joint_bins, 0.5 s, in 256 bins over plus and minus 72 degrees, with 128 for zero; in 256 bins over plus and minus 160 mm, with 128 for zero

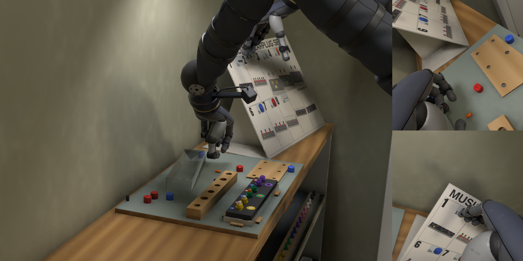R joints 106 9 -75 86 -112 99 -107, 550 46 259, 0 0 -100, 100 0 0, 96, tips 15 -12 123, 21 106 124, 4 106 125, -13 107 122, -28 104 102. L joints -41 147 6 101 15 34 77, 511 255 49, 3 1 -100, -33 94 0, 17, tips 17 -25 107, 17 -70 108, 6 -44 74, -10 -41 66, -21 -38 60. Torso joints 581. Camera -274 1198 446, 65 -71 -27, -74 -68 3

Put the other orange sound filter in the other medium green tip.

128 128 128 128 128 128 128 255 128 128 128 128 128 128 128 128 128 128 128 128 128 128 128 127 128 129 126 126 130 132 33 128 131 128 128 130 128 129 128 127 128 129 127 128 128 128 127
